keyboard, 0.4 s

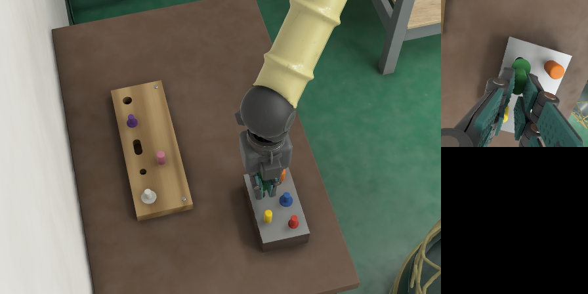R 59 1180 665, 0 100 0, 98 0 22, 12. Camera 2097, -1 85 53, 100 2 0

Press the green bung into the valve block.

> f7 x12
